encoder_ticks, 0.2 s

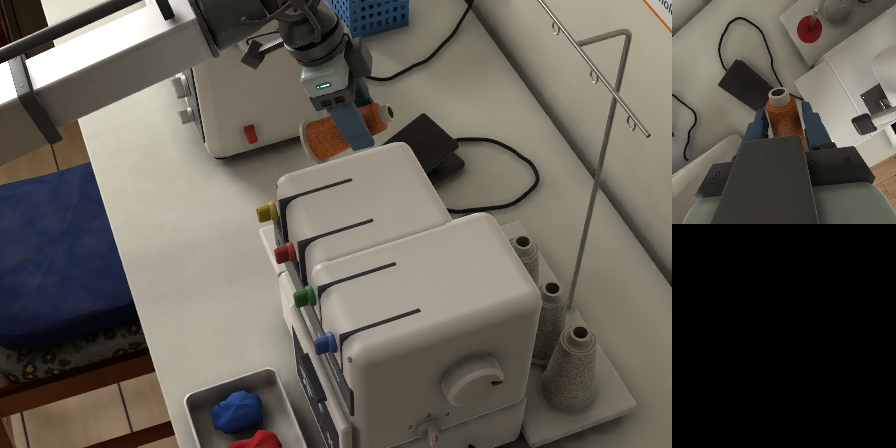R joints 45 102 158 170 -10 -83 24, 649 -646 185, 10 -35 -93, -93 -35 3, 49. Camera -213 -1041 1119, 57 29 -76, 42 -91 -3
2556,3207,158,170,1931,1103,2319,49

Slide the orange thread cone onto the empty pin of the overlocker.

2549,3205,163,175,1876,1139,2419,39
